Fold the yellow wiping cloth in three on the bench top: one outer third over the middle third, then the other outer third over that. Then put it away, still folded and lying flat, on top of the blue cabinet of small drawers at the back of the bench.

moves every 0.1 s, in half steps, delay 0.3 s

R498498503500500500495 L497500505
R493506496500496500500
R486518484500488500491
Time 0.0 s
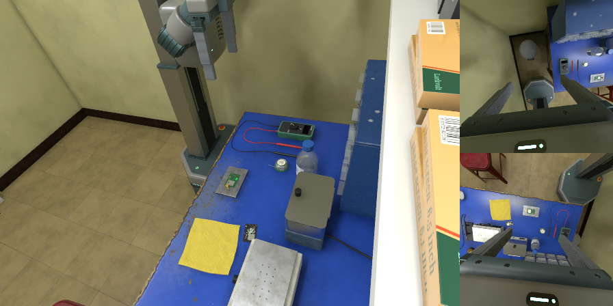C545 R483584416500600500539500592128e504533497 L580569512500600500461500408128e533534575

R477536469500476500500
R466552456500464500490
R458562446500456500500
R454568441498454499491e474502439
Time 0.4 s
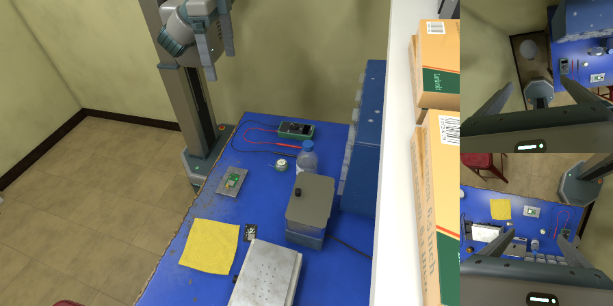C545 R481587414500600500533500594114e504533494 L580569512500600500461500408128e533534575

R455568440498454499500e470502437
R455568440498454499490e470504435
R455568440497452501500e469510432
R453570439497452501491e467512431
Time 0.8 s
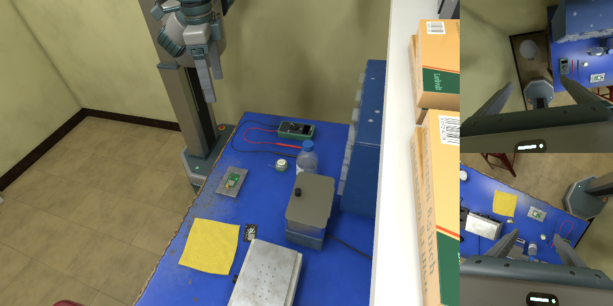C545 R475597405500600501511499599095e501533487 L580569512500600500461500408128e533534575

R453570439497454501500
R453568439498454499490
R455568440498454499500
R455570440498452499491
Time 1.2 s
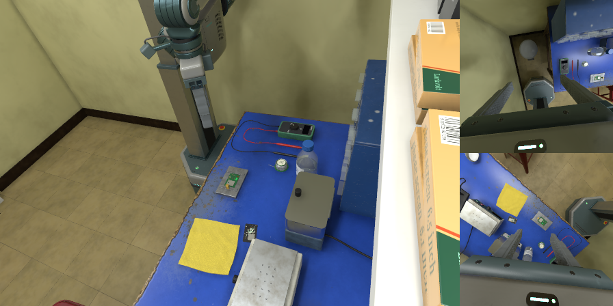C545 R467609394500600500482500598076e495534476 L580569512500600500461500408128e533534575

R455568440497454501500
R455570440497454501490
R457566443497454501500e451528430
R458566446498452499491e447528433
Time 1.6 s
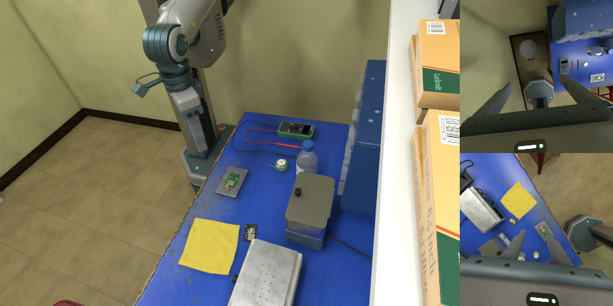C545 R460622383500600501456500590057e487536464 L580569512500600500461500408128e533534576

R462562451498452499500e449530438
R464562452498454499495e452534440
R465562453497456501500e455540442
R465566453499460502496e455544442
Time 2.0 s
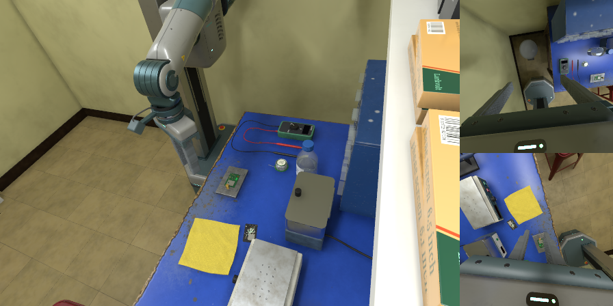C545 R452635372500600501430500571038e477542449 L580569512500600500461500408128e533534576

R464578452498462499500e455556440
R461592448498462499497e452568433
R461606448498462499500e451576435
R465610453498460499500
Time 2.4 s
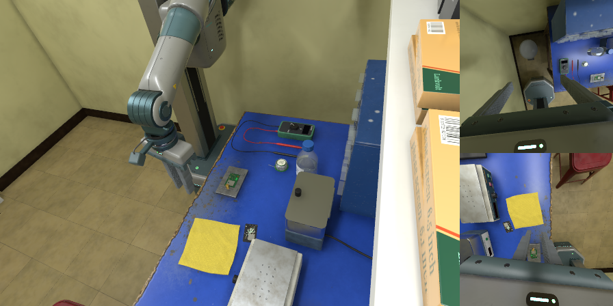C545 R447645365500600501416499554029e471546442 L580569512500600500461500408128e533534576

R471596463498464499500
R479574473498470499500
R486544484497480501500
R494520494497490501497
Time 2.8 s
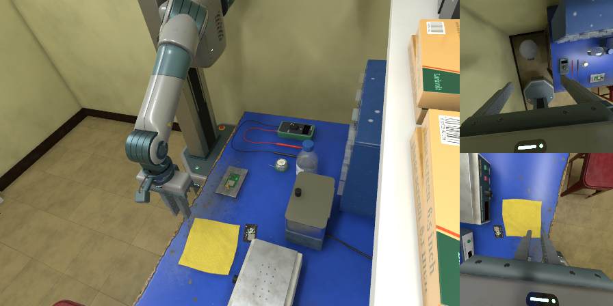C545 R441664356500600501406500533026e462558431 L580569512500600500461500408128e533534576

R497504501498496499497
R498498503498500499500
hold
R499498502
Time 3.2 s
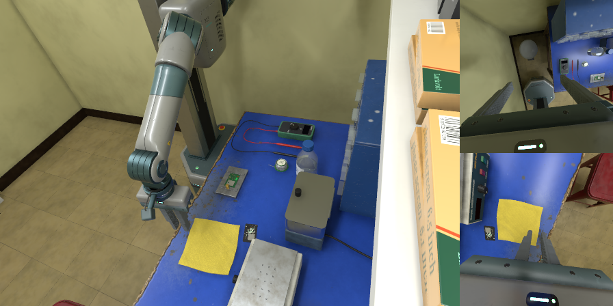C545 R438672353500600500403500522023e458565426 L580569512500600500461500408128e534534576

hold
hold
hold
hold
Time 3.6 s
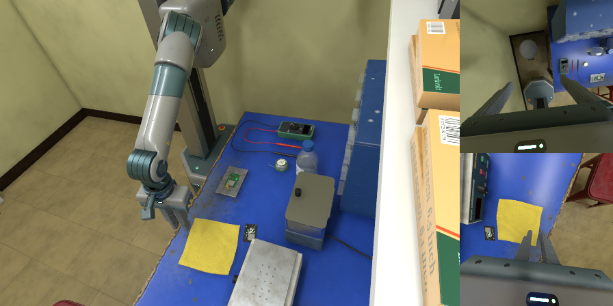C545 R438672353500600500403500522023e458565426 L580569512500600500461500408128e534534576

hold
R498496503
R499494506
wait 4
R497510501500500500503
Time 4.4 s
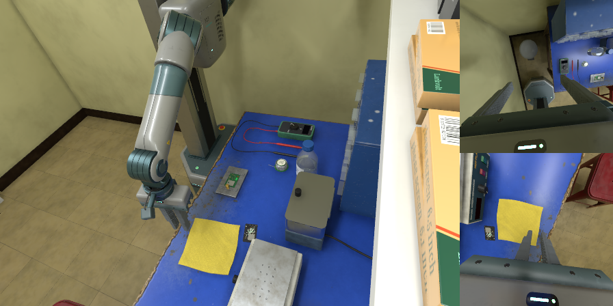C545 R438671353500600500403500522023e458565427 L580569512500600500461500408128e534534576

R497528501500500500506
R495552501
R496568500500502500497
R495576501
R496574500
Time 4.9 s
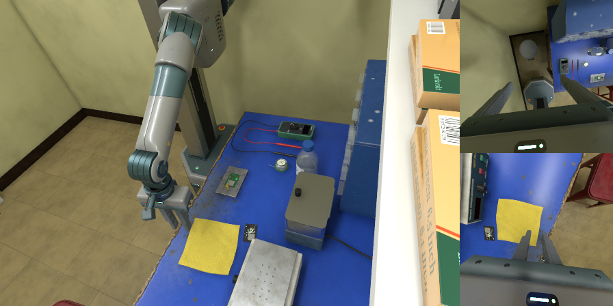C545 R438673353500600500403500522029e458566426 L580569512500600500461500408128e534534576

R496560502
R496544502
R499524502
R501510503500500500497
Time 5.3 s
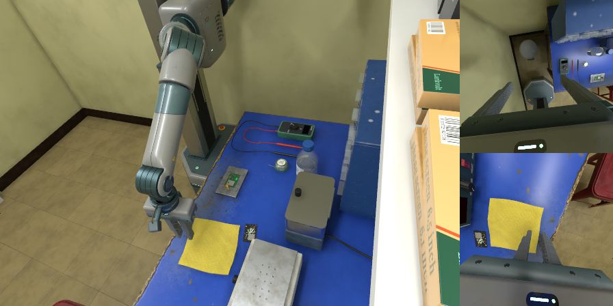C545 R438686352500600500403500523026e457574423 L580569512500600500461500408128e533534576

hold
hold
hold
hold
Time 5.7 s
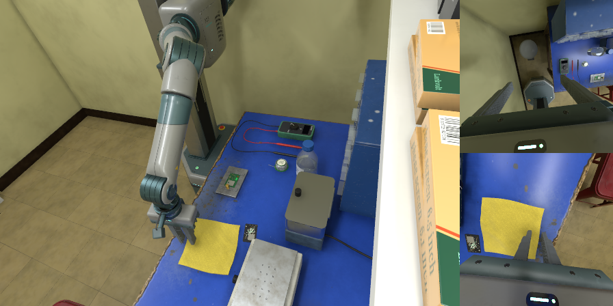C545 R437692352500600500403500523023e457579422 L580569512500600500461500408128e534534576

hold
R498502503498500499500
R497512501498498499500
R497516501
R497514501
R499508502
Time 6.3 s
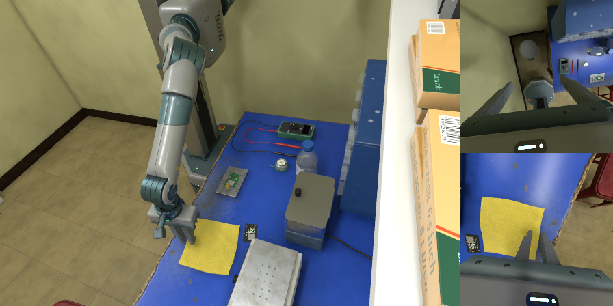C545 R437693352500600500403500523023e457579422 L580569512500600500461500408128e534534576

R501504503
hold
R499502502
hold
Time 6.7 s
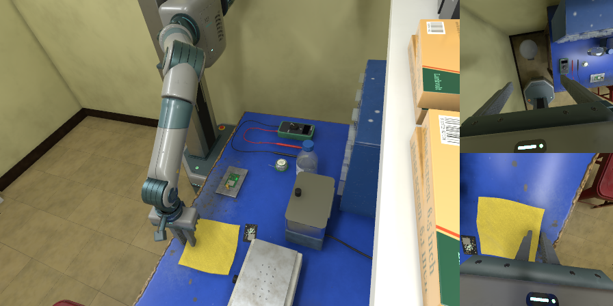C545 R437695352500600500403500522023e456581421 L580569512500600500461500408128e534534576

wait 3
R501502503500500500490
R501502503500500500490
R501502503500500500493
R499502502500500500493
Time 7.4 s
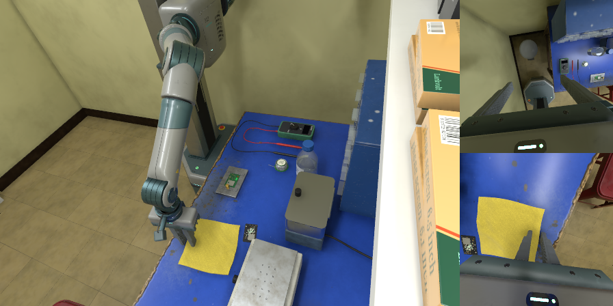C545 R437695352501600500403501522014e456581421 L580569512500600500461500408128e534534576

hold
hold
R498502503
hold
hold
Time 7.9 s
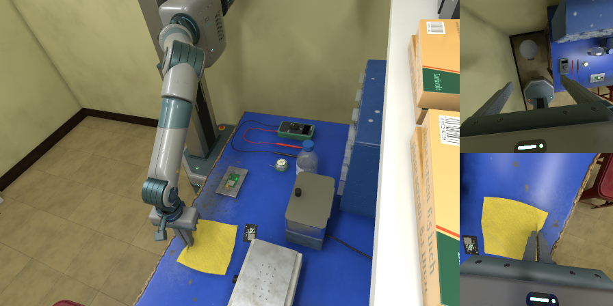C545 R438695352501600500403501522005e456581421 L580569512500600500461500408128e533534576

R502484501
R504468500
R518454497
R531450495
R545460492
R553478490
R553500490
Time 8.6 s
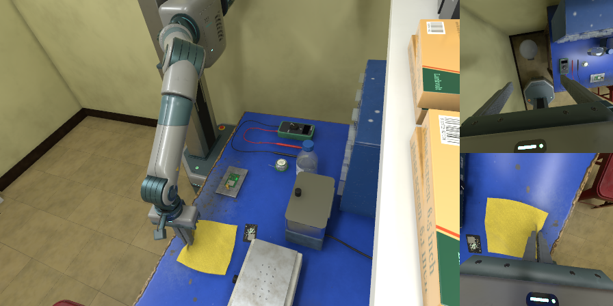C545 R439692351501600500403501522004e457578422 L580569512500600500461500408128e534534576

R546518490
R532526494
R521528496
R512518500
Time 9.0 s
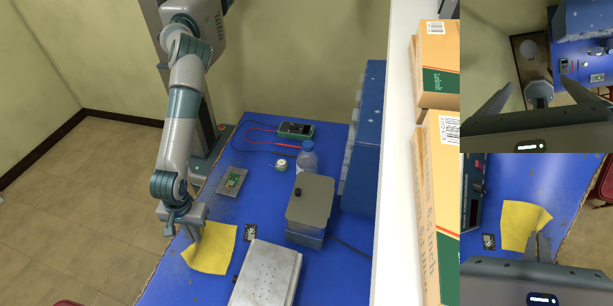C545 R447687350500600500403500522004e462578423 L581569512500600500461500408128e534534576

R507508500
R506500501
R509498501500500500511
R511496502
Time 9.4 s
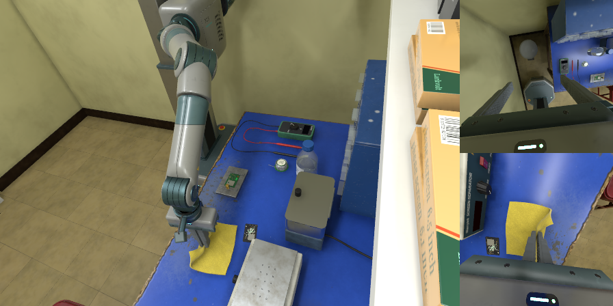C545 R452692348500600500403500522004e464584423 L580569512500600500461500408128e533534576

R512496500
R510492499
R510486499498500499507
R517474499
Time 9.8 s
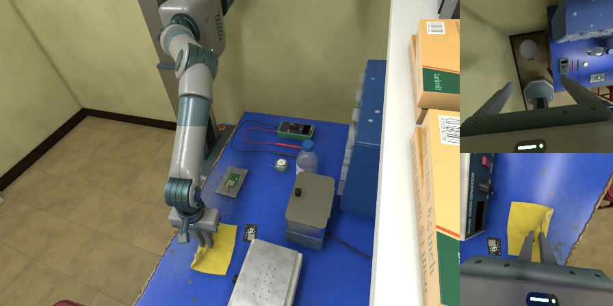C545 R453693348500600500403500522015e464585423 L580569512500600500461500408128e533534576

R528464496500500500500
R550468491
R567482487501502503500
R571502487e531560503
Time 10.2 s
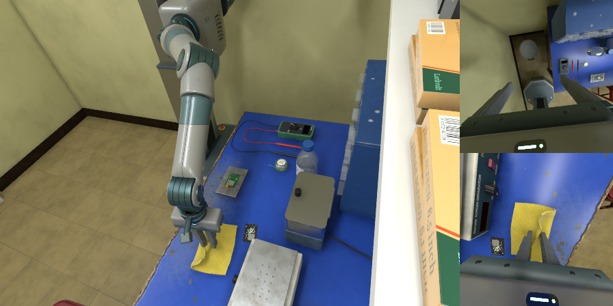C545 R456690347501600500403501522022e466583424 L580569512500600500461500408128e533534576

R563518489e528572501
R541532494e521572501
R520536498e508560498
R506526501e501540498
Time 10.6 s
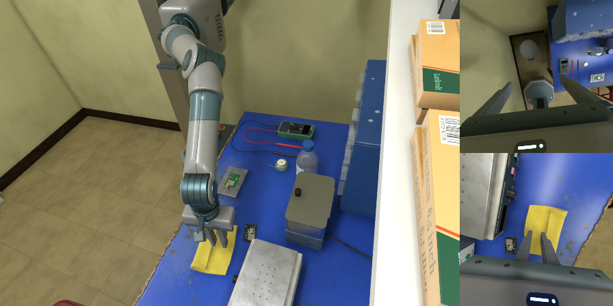C545 R467688345499600500403499523022e471590424 L580569512500600500461500408128e533534576

hold
hold
hold
hold
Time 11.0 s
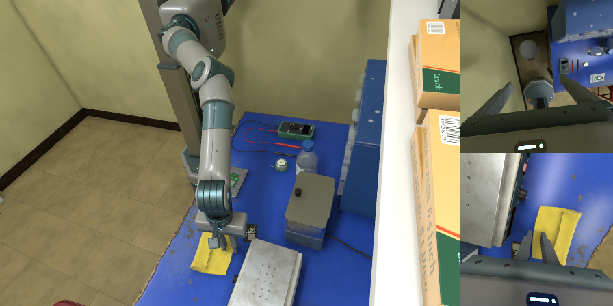C545 R471693344499600500403499523022e472596424 L580569512500600500461500408128e533534576

hold
R496496502
R494496499
R492498498499500497500
R494506499
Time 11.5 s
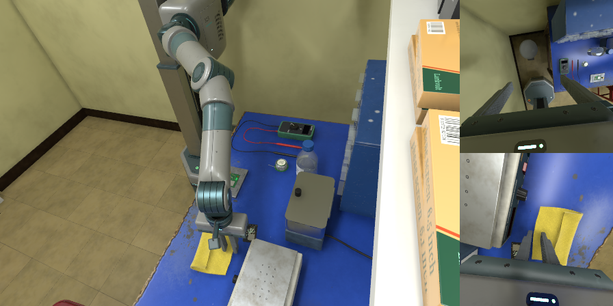C545 R471694344499600500403499523022e472597424 L580569512500600500461500408128e533533576

R496508500
R499508502
R498504503
R498504503
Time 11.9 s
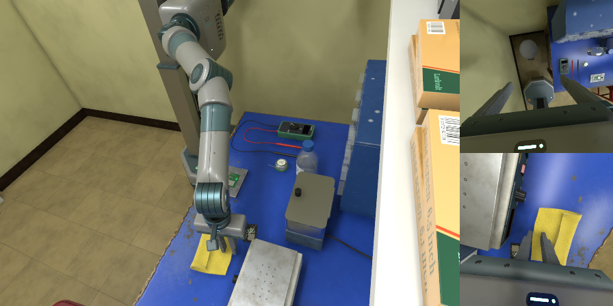C545 R470694343500600500403500523022e471597424 L580569512500600500461500408128e533533576

R498504503500502500490
R498502503500502500490
R498502503500500500493
R498502503500500500494
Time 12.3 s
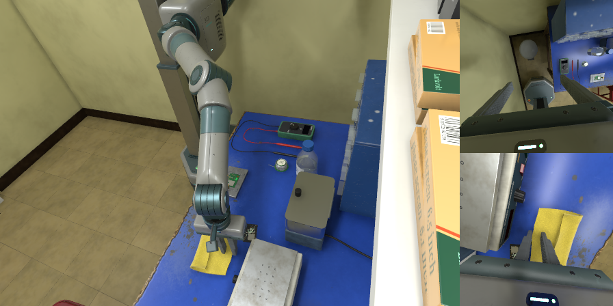C545 R470695343500600500403500523022e470599423 L580569512500600500461500408128e533534576

hold
hold
hold
hold
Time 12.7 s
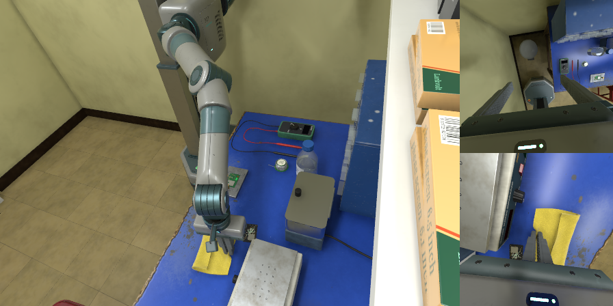C545 R469695343500600500403500524005e470599423 L580569512500600500461500408128e533534576

R495478504
R489460507
R473444509
R458440514
R441452520
R433472522
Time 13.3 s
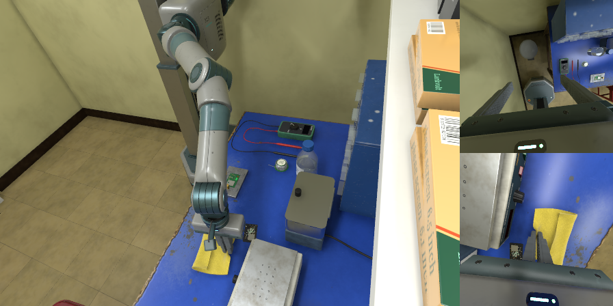C545 R469692343500600500403500524005e471597424 L581569512500600500461500408128e533534576

R431496521
R435514519 L498500503
R448526515
R462528512
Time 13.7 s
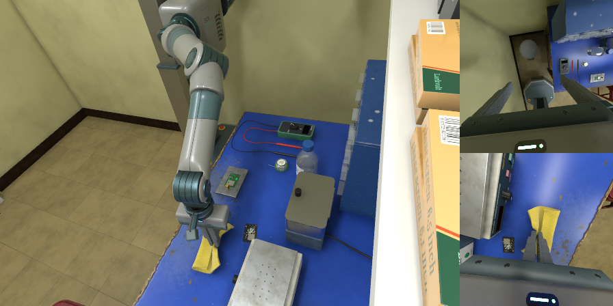C545 R458685346501600500403501524005e469585425 L580569512500600500461500408128e533534576

R479520508
R487510506
R491502506
R491498506500500500511
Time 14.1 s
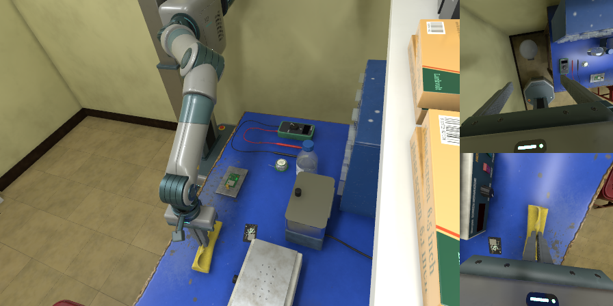C545 R451690348500600500403500524005e467586424 L580569512500600500461500408128e534534576

R490496505
R488496504
R487492506
R490486505500500500510
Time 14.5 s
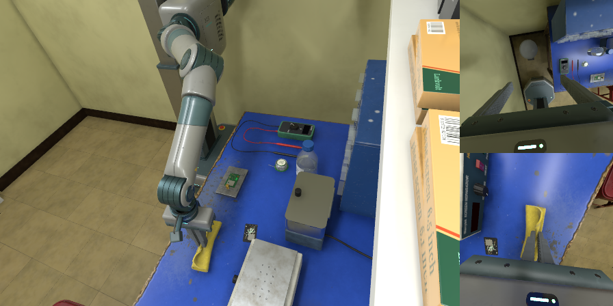C545 R449691348500600500403500524016e467586423 L581569512500600500461500408128e534534576

R492474505
R501466503500500500532
R517464499
R531470495500502500520
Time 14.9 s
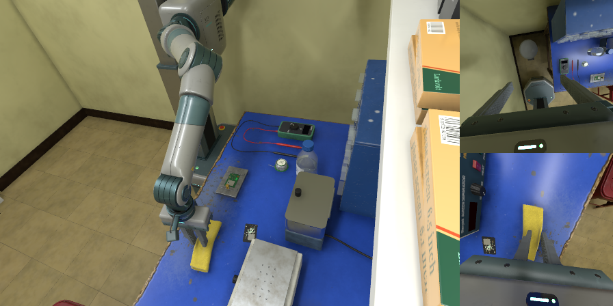C545 R447690349500600500403500524026e466585423 L580569512500600500461500408128e534534576

R537480492
R534488495500502500500
R523494497
hold
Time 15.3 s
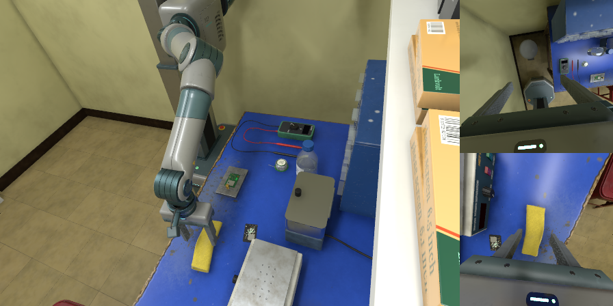C545 R450684348500600500403500524076e467583424 L580569512500600500461500408128e534534576

hold
hold
hold
R491510506499502502497
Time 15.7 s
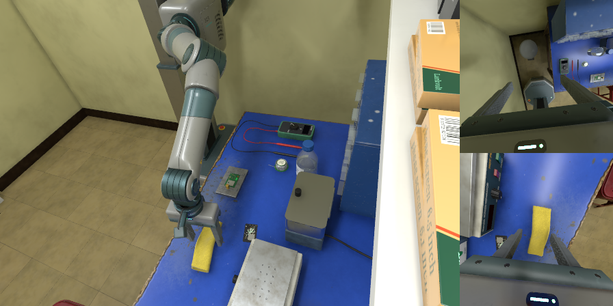C545 R454684347500600500403500525076e469584425 L580569512500600500461500408128e534534576

R483522508497502501497
R482538510
R486546508
R492548505
R496542502
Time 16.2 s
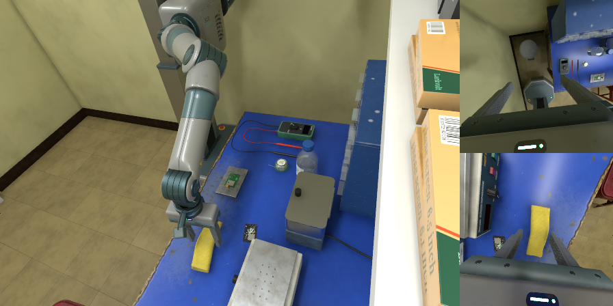C545 R453686348500600500403500526073e469584425 L581569512500600500461500408128e534534576

R498524503
R500510504
hold
hold
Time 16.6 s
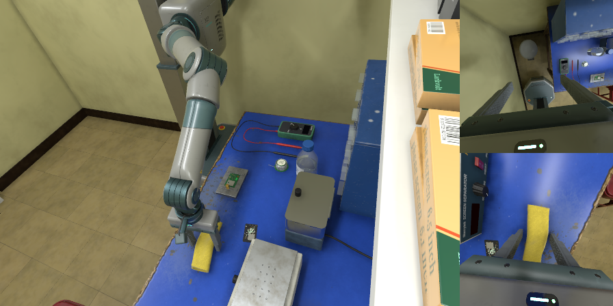C545 R452695348500600499403500526073e469589424 L581569512500600500461500408128e534534576

hold
R499496502500500500460
R499496502500500500460
R499496502500500500460
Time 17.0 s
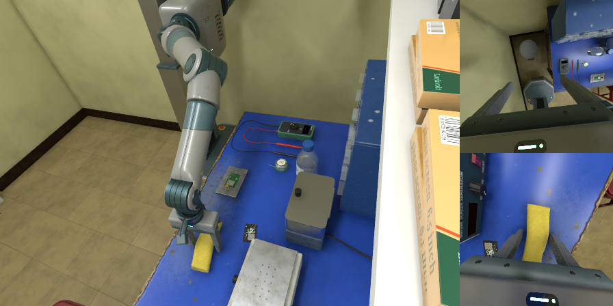C545 R452695348500600499403500526073e469590424 L581569512500600500461500408128e534534576

R498498503500500500490
R498498503500500500490
R498498503500500500490
R499496502500500500491
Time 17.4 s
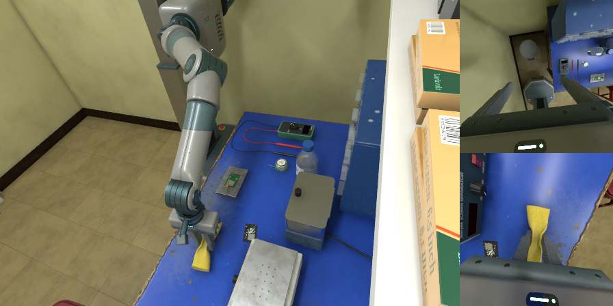C545 R452695348500600499403500526027e469590424 L581569512500600500461500408128e534534576

R499496502500500500491
R499498502500500500493
R498498503500500500494
R500498504500500500495
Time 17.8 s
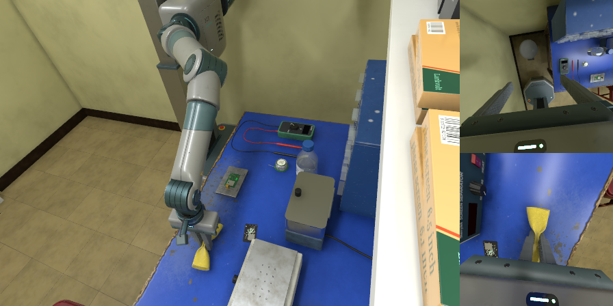C545 R452695348500600500403500526013e469590424 L581569512500600500461500408128e534534576

R500496504498500499495
R501498503498498499495
hold
R499498502
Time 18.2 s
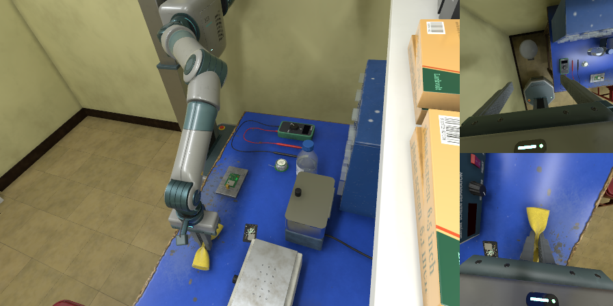C545 R452695348499600500403500526010e469590424 L581569512500600500461500408128e534534576

Re490504494
hold
hold
R501498503500500500500
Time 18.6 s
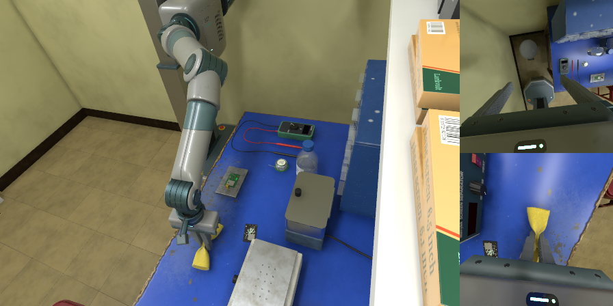C545 R452695348500600499403500525010e469590424 L580569512500600500461500408128e534534576

hold
hold
hold
R499476502499500497500
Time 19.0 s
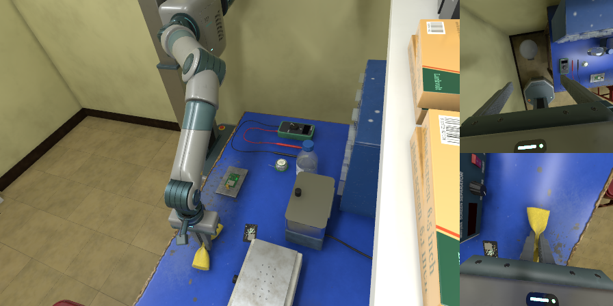C545 R452695348499600500403500525010e468589423 L580569512500600500461500408128e534534576

R501454503499500495500
R501420503498500492500
R502396504496500491500
R509382505497502489500
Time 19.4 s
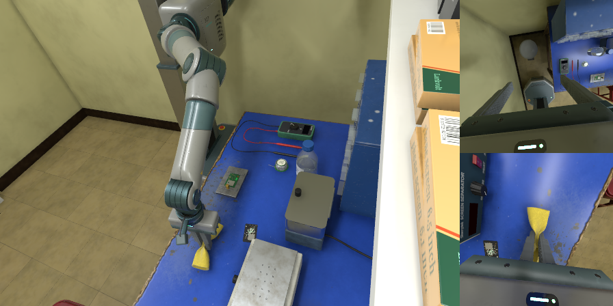C545 R452694348500600499403500526010e468589423 L581569512500600500461500408128e534534576

R516378508496502488500
R534380514495502485500
R553384521495502481500
R576392530494502475500
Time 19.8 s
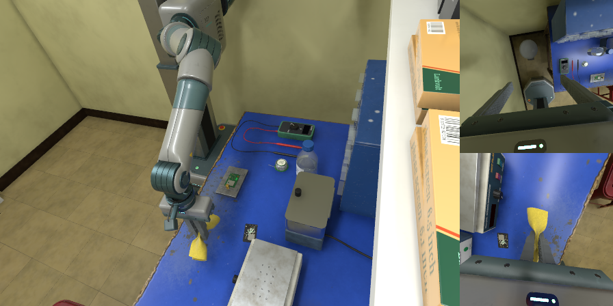C545 R453677348506600498404506526010e467577426 L580569512500600500461500408128e534533576

R591400535492502471500
R603408539491502469500
R611414541491504469500e506420553
R614420544491504469500
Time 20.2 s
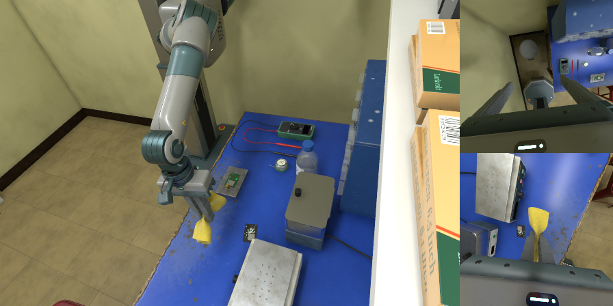C545 R462658351517598494405518527010e468561432 L580569512500600500461500408128e534534576

R614420544491504469500
R614420544491502469500
R614420544491502469500
R614420544490502470500
